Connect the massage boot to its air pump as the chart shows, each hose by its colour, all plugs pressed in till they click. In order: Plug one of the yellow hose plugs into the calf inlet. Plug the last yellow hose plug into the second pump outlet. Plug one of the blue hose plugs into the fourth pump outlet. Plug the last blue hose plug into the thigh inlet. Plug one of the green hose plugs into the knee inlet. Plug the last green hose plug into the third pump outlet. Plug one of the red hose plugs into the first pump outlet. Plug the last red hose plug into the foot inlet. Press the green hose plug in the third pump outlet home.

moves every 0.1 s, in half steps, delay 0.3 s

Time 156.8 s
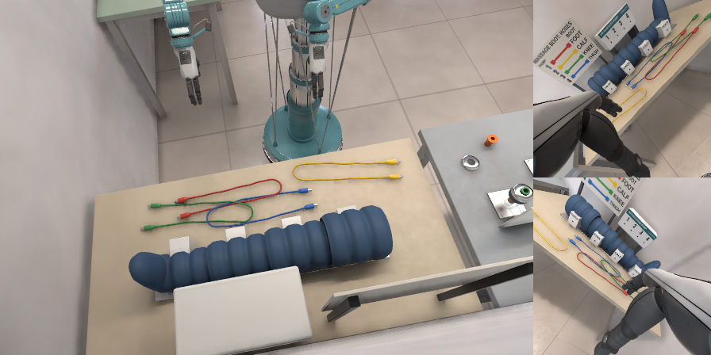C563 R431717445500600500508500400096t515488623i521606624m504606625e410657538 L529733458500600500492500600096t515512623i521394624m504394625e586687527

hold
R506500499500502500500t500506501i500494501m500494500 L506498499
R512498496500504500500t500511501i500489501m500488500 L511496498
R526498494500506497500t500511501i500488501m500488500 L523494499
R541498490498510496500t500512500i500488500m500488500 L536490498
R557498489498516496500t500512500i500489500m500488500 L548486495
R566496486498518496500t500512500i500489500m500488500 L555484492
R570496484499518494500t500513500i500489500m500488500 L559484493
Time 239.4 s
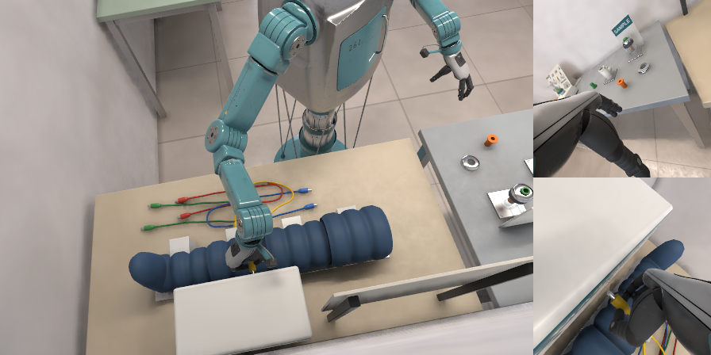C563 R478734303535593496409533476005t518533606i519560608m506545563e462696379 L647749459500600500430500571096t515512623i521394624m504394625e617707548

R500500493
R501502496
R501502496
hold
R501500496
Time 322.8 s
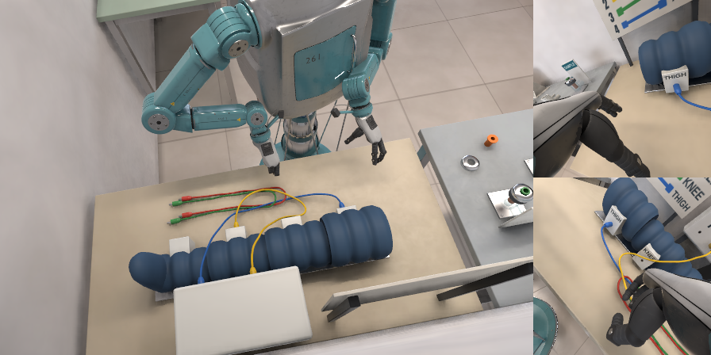C563 R489764396495599516531517406016t517525606i517569608m507544574e413693402 L566753400485597484427500569096t515512623i521394624m504394625e585725490

Re502520580
Re508522586
Re514520591
Re523520592
Re530518592
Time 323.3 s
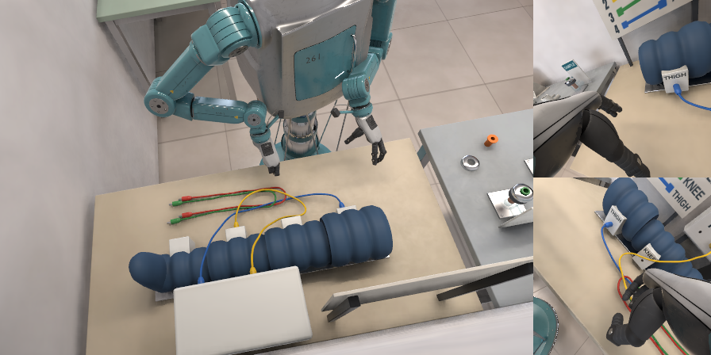C563 R489764396495598517531518407016t517525606i517569608m507544574e412698420 L566753400485597484427500569096t515512623i521394624m504394625e584724490

Re539518594
Re547516592
Re550512582
R500500500e533506548
hold
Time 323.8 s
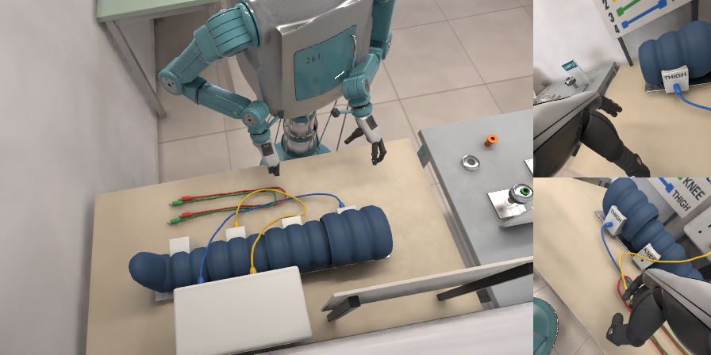C563 R489764396495598517531517407016t517525606i517569608m507544574e419703445 L566754400485597484427500569096t515512623i521394624m504394625e584725490

hold
hold
hold
hold
Li498500500m500512501
Li496500500m500543488
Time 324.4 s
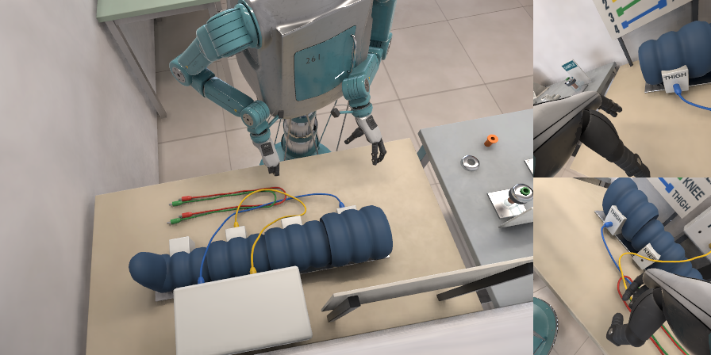C563 R489764396495599516531517406016t517525606i517569608m507544574e426705455 L566753400485597484427500569096t515512623i521394624m504394625e584725490

Li495500500m501559464
Lm502545454
Li498500500m502521464
Lm501505484
Lm500502493
Lm500500496
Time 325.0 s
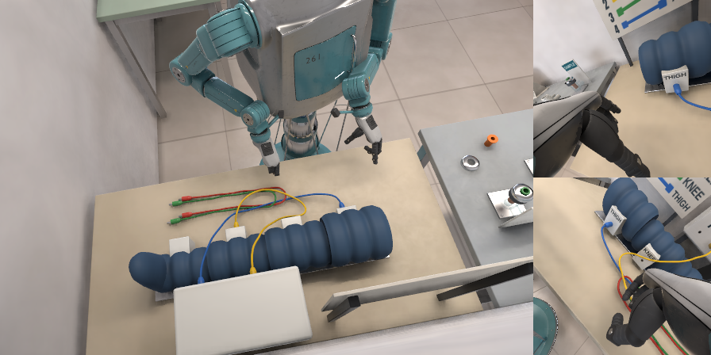C563 R489764396495599516531517406016t517525606i517569608m507544574e426705455 L566753400485597484427500569074t515512623i517395624m505451594e584725490

B499497498
B498489489
B495476477
B491463465
B488453455
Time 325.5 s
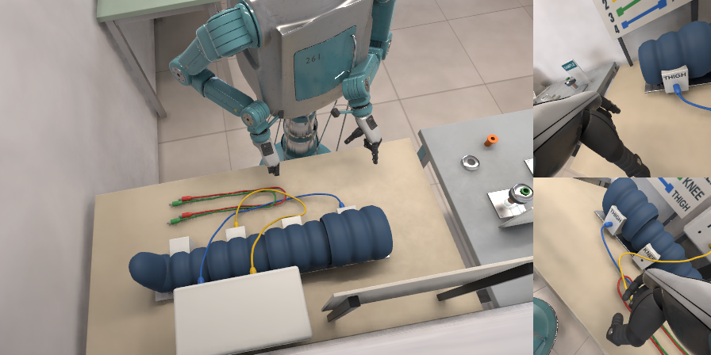C563 R489764396495599516531517406016t517525606i517569608m507544574e426705455 L566753400485597484427500569072t515512623i516395624m506456575e584725490

B486446448
B485442445
B485442445
B486445447
B488451453
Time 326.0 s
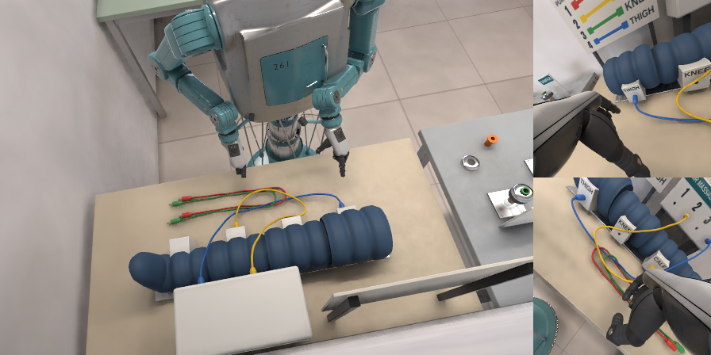C563 R458764396497599517517517403016t517525606i517569608m507544574e404705464 L534753389482597486438500578072t515512623i516395624m506456575e566725475

B490460462
B493472472
B496485484
B500493493
B503490491
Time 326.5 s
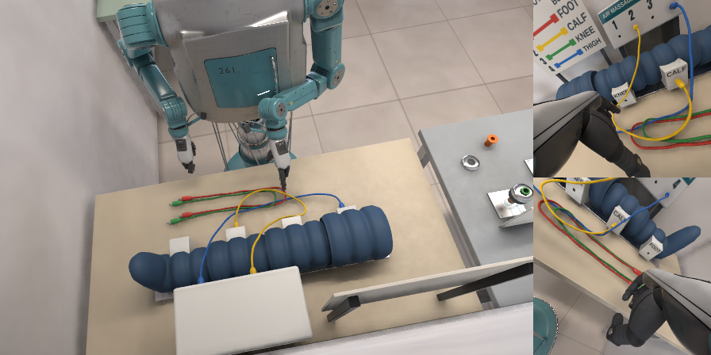C563 R417764403501599517499517401016t517525606i517569608m507544574e377705479 L490753381481598490454500589072t515512623i516395624m506456575e538725460

B506477479
B508463466
B510452457
B512445450
B513441446
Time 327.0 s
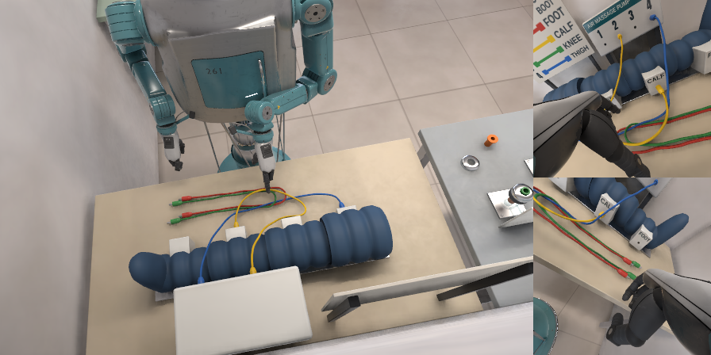C563 R407764405501599517493517402016t517525606i517569608m507544574e370705483 L479754379479597491459500591072t515512623i516395624m506456575e530725455

B512440446
B511443448
B511448453
B509457460
B507468470
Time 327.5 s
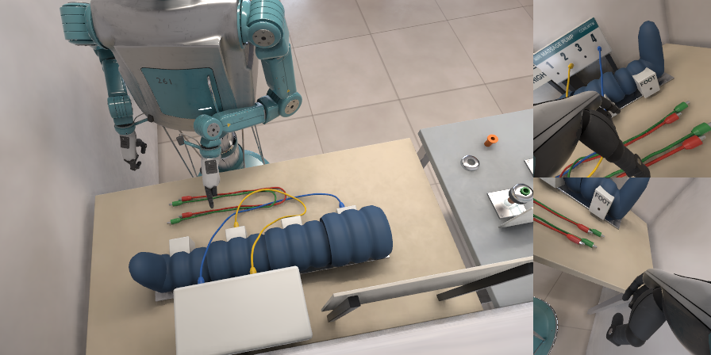C563 R367764407505599517474517405016t517525606i517569608m507544574e347705492 L433754368478597495477500597072t515512623i516395624m506456575e498725433

B505481481
hold
hold
hold
hold
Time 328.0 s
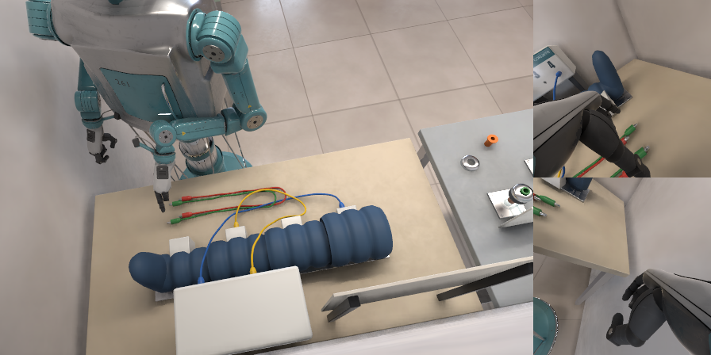C563 R340764414507599516462517409016t517525606i517569608m507544574e332705500 L400753367478598498491500600072t515512623i516395624m506456575e474725422

hold
hold
hold
L502506501t500497501i500503501
L502512501t500491501i499508501
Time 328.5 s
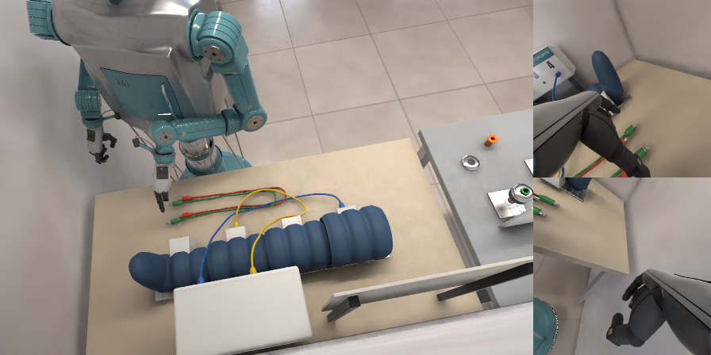C563 R340764414507599516461517409016t517525606i517569608m507544574e332705500 L400753367478597498491500600072t515512623i516395624m506456575e474725422

L504522501t500489501i499511501
L507532500500498500500t500489501i500512500
L509540501t500490498i500513492
L508546503t500489491i500513486
L509548504500498500500t500488485i501511484
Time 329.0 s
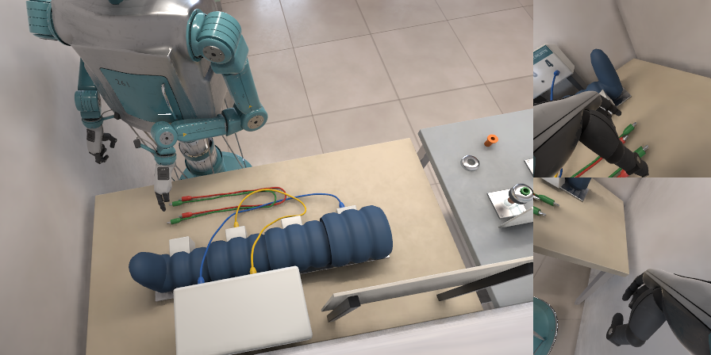C563 R340764414507599516461517409016t517525606i517569608m507544574e332705500 L401756367478598498491500600060t515504624i515403625m506456575e475725422

L510548503t500490484i501509489
L509544501t501490489i502510495
L506538502499498502500t501488495i501509499e510498500
L506526502t500497498i500500499m500500499
L504514501t500500499i500501500
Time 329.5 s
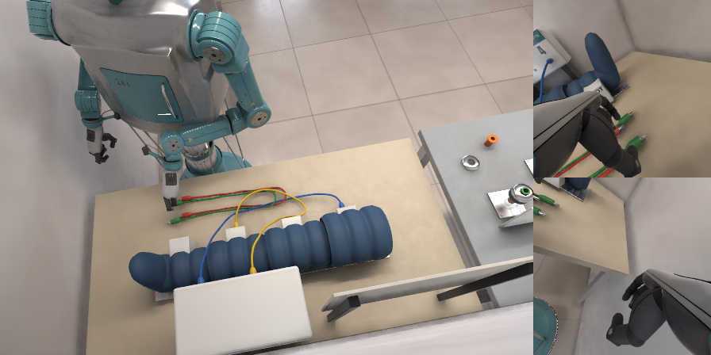C563 R340764414507599516461517409016t517525606i517569608m507544574e332705500 L403768367478598498489500599032t516487611i516423609m506456575e478724425

L502506501t500499500i500502500
hold
hold
hold
L500502500t501498500
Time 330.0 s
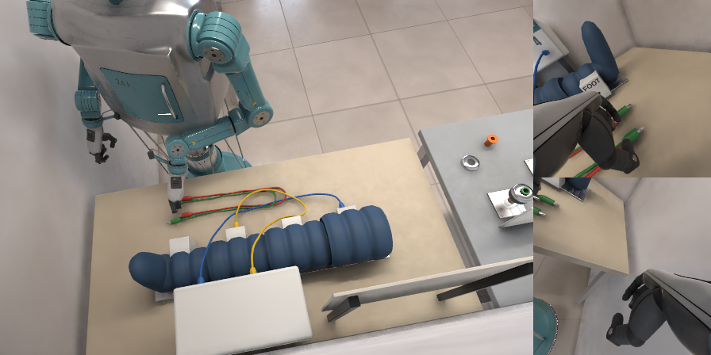C563 R340764414507599516461517409016t517525606i517569608m507544574e332705500 L404774367477597497488500599022t516479606i517429607m506456574e479724425

L497506500501498498500t500498499i500502499
L497508500t501495498i501505498m500500497
L497510500500496500500t500499500i500499500m500501500
L499516502i500498501m500500501
L499520502500496500500
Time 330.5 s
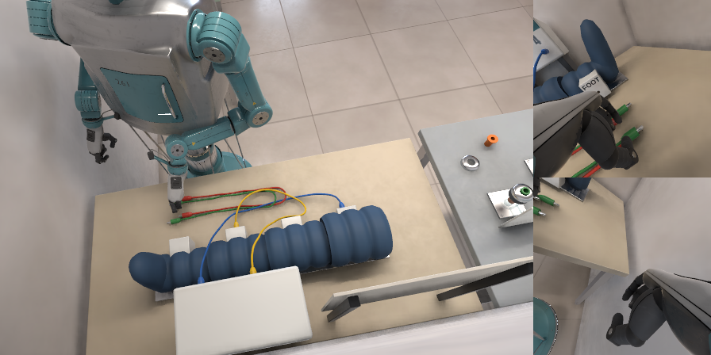C563 R340764414507599516461517409016t517525606i517569608m507544574e332705500 L404775368478598497488500599016t517475606i517432607m506456574e479724425

L499520502m500500501
L500520500500498500500
L500518500
L500514500
L500510500
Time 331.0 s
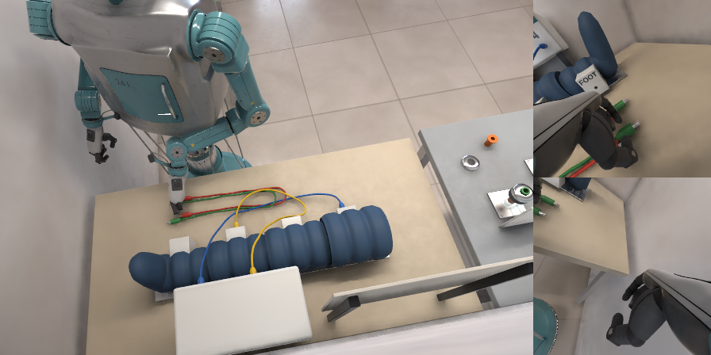C563 R340764414507599516461517409016t517525606i517569608m507544574e332705500 L404780368478598497485500599016t517475606i517431608m506456574e477724426

L500506500
hold
hold
Lt501497500i500503500
Lt501495500i500505500
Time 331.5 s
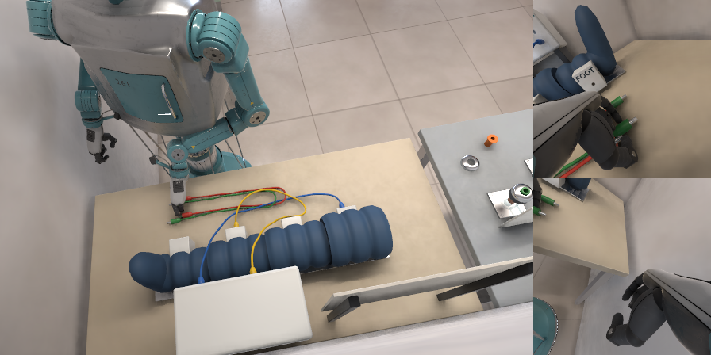C563 R340764414507599516461517409016t517525606i517569608m507544574e332705500 L404783368478597497485500599016t517475606i517431608m506457574e476724426

hold
Li500505500
Lt499502500i500501500
Lt499501499i500502499m500500499
Lt500496498i501506497m500500497
Lt501492497i502509496
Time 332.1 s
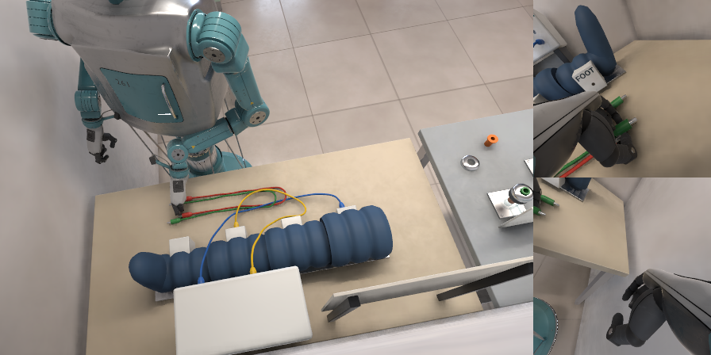C563 R340764414507599516461517409016t517525606i517569608m507544574e332705500 L404782368478597497485500599009t518470607i518436608m506457574e476724426

Lt500497501i500504501m500500501
Lt500500501i500500501
Lt500497499i500502499m500499500
Lt501493496i501506496m500500497
hold
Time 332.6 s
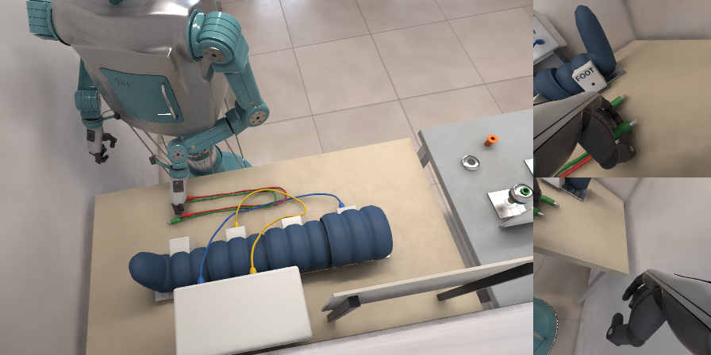C563 R340764414507599516461517409016t517525606i517569608m507544574e332705500 L404783368478597497485500599005t517469606i519440607m506457572e476724426

Lt501492497i502509496m500500497
Lm500500497
Lm500500497
Lm500500497
hold
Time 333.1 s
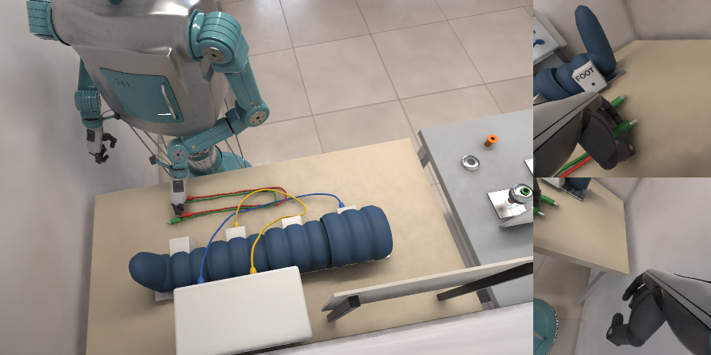C563 R340764414507599516461517409016t517525606i517569608m507544574e332705500 L404782368478597497485500599004t518467605i518440607m506457570e476724426

Lm500500497
hold
hold
L500494500m500499498
L501486498500498500500
L502474497502496501500
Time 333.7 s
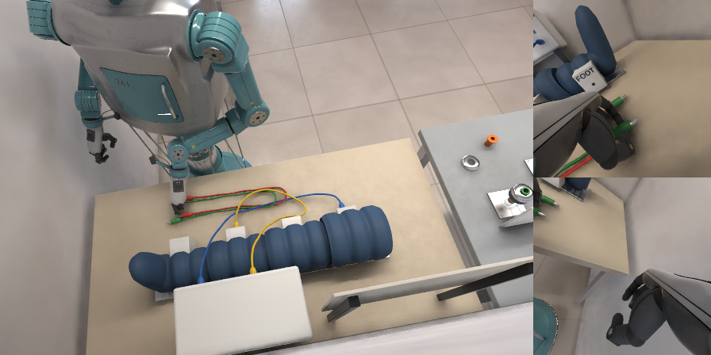C563 R340764414507599516461517409016t517525606i517569608m507544574e332705500 L404782368478597497485500599004t518467606i519440607m506457565e476724426

L507466497502494501500
L515464496502490501500
L523468495504484501500
L531474495504478501500e504500508
L533480494505474503500
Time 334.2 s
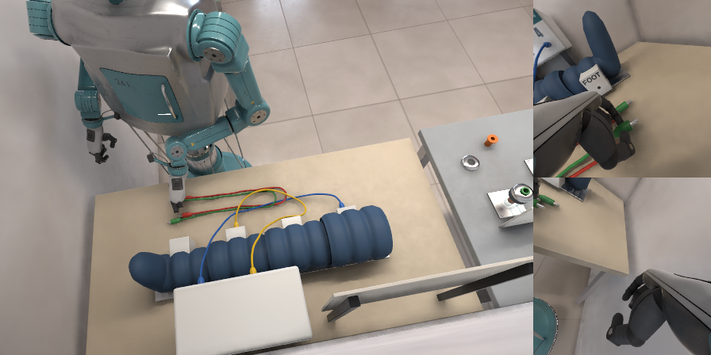C563 R340764414507599516461517409016t517525606i517569608m507544574e332705500 L405776367477597497481499598004t518467606i519440607m506456563e477724427

L535482495505472503500
L535480495505474503500
L535482495506474502500
L535484495506472502500e497498508
L535482495506472502500e507498497
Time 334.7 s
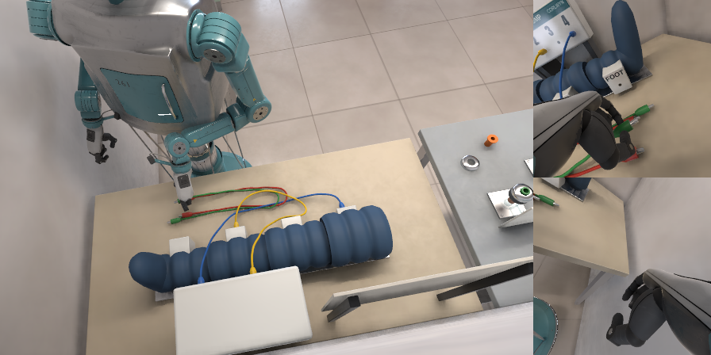C563 R340764414507599516461517409016t517525606i517569608m507544574e332705500 L412771366476597496463494593004t518467606i519440607m506456563e477724430

L537482497506474502500e514498488
L537482497505474503500
L535482495505472503500
L535482495506472502500
L537484497506472502500
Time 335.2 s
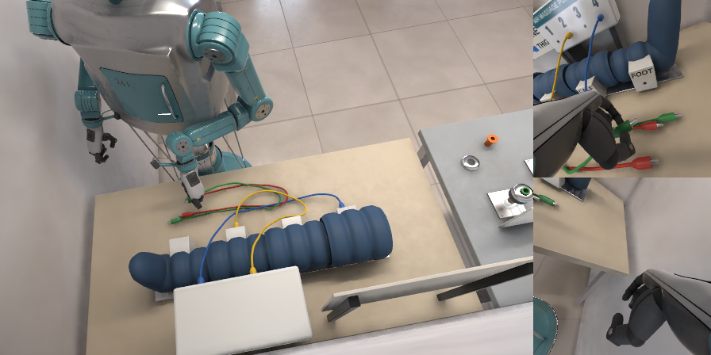C563 R340764414507599516461517409016t517525606i517569608m507544574e332705500 L423765365474596495440488579004t518467606i519440607m506456563e479723431

L540486499505474503500e501500506
L542488500503474502500
L548490502502474504500
L552494503502472504500
L557496503502472504500
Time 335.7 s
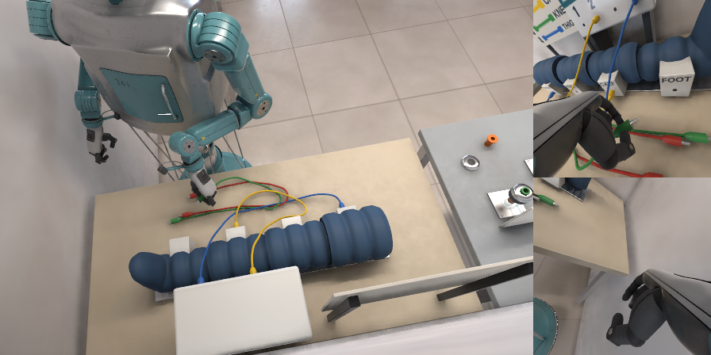C563 R340764414507599516461517409016t517525606i517569608m507544574e332705500 L433761364472596493422482560004t518467606i519440607m506456563e478723433

L555496505502472504500e514492518
L555494505502474504500
L555494505502474504500
L554494507501472506500
L554496507501472506500
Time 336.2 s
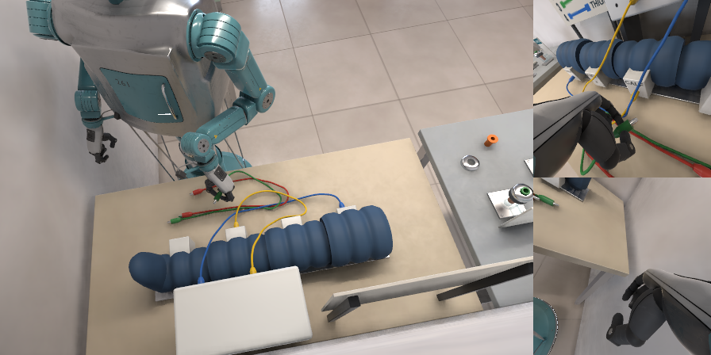C563 R340764414507599516461517409016t517525606i517569608m507544574e332705500 L447759364471595487410478538004t518467606i519440607m506456563e481722438

L553494505502474504500
L553496505504474505500e509496509
L554498507501474506500
L556502508502476504500
L557506506502478504500
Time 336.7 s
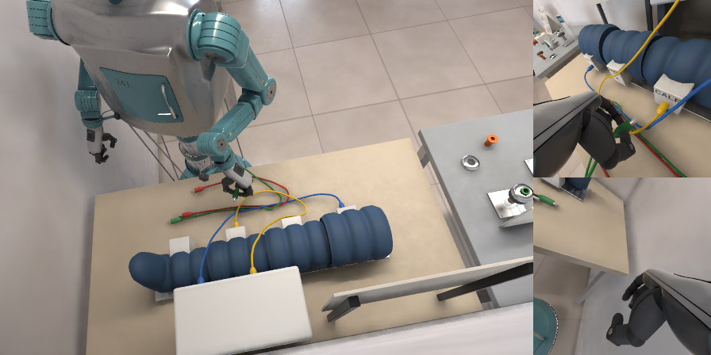C563 R340764414507599516461517409016t517525606i517569608m507544574e332705500 L461757365470594482405472515004t518467606i519440607m506456563e482720443

L558510504500482503500
L559516503500484503500
L560518501502486501500e518494506
L560520501502486501500
L562518499502486501500
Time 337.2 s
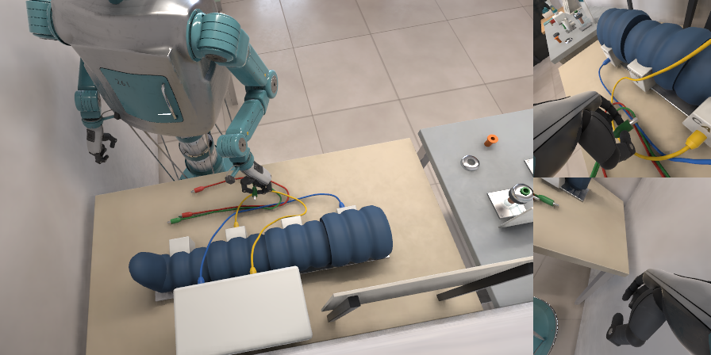C563 R340764414507599516461517409016t517525606i517569608m507544574e332705500 L477759366470592477405468495004t518467606i519440607m506456563e484719446

L558518497500486500500
L555522495500488500500
L547530489500490500500e514498490
L536538484500494500500
L524542480
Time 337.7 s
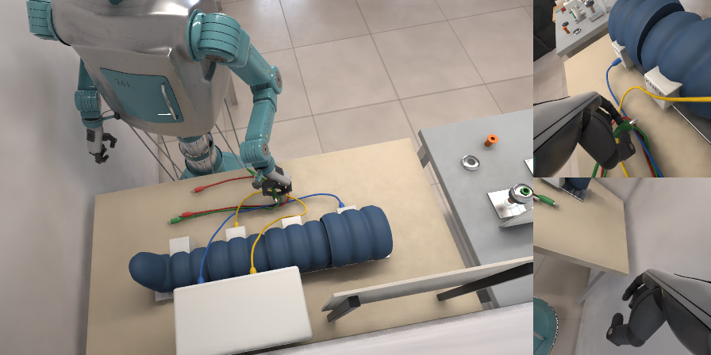C563 R340764414507599516461517409016t517525606i517569608m507544574e332705500 L493764366472592474407466482004t518467606i519440607m506456563e488718447

L517538480
L512528484
L507516490
L502506497
L500502500
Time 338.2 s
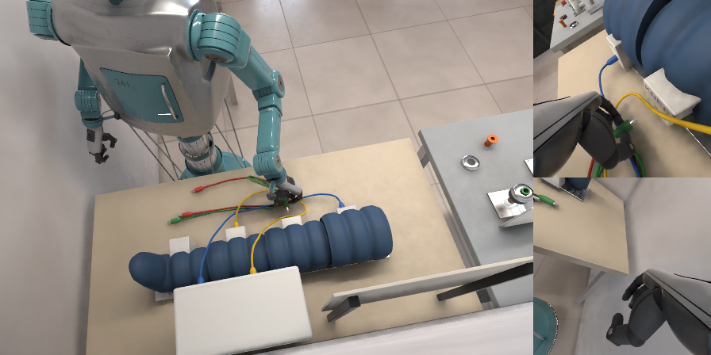C563 R340764414507599516461517409016t517525606i517569608m507544574e332705500 L500774361472592473408466479004t518467606i519440607m506456563e490718443

hold
hold
hold
hold
hold
L501500498
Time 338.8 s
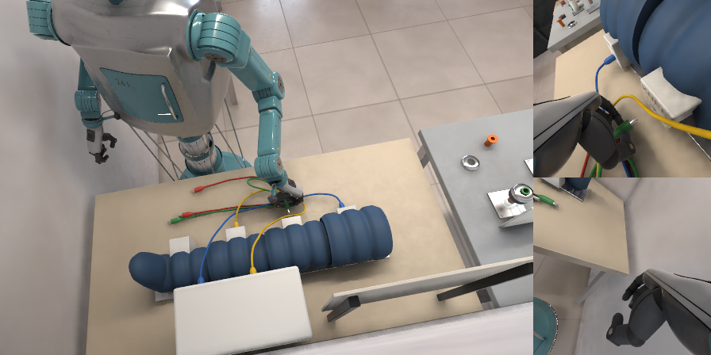C563 R340764414507599516461517409016t517525606i517569608m507544574e332705500 L501775360472592473408466479004t518467606i519440607m506456563e490719442

L501500498500502500500
L503498495500504500500
L503498492500506500500
L504498488500508500500
L504498488500510500500
L503496490500508500500
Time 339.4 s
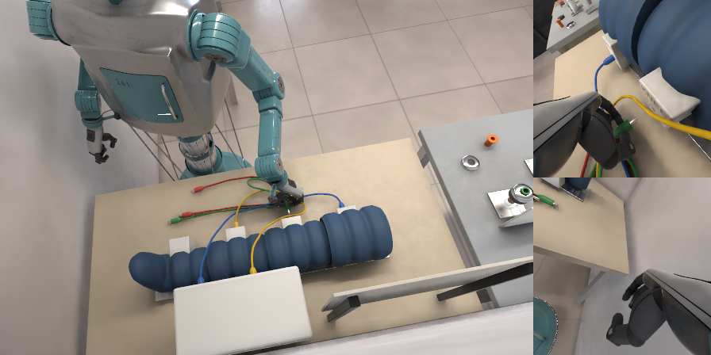C563 R340764414507599516461517409016t517525606i517569608m507544574e332705500 L501775360472592473408466480004t518467606i519440607m506456563e490718441

L501496491499508502500
L502498494
L502500497500504500500
hold
hold
